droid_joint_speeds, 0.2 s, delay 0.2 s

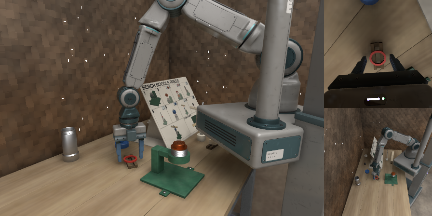R joints -58 55 11 107 -28 20 90, 246 440 25, 0 0 -100, 2 -100 0, 68. Torso joints 550. Base. Camera -492 561 390, 92 -30 -24, -31 -95 0

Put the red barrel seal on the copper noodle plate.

[0.00, 0.00, 0.00, -0.01, 0.00, 0.00, 0.00, 0.65, 0.000, 0.000, 0.000, 0.00]
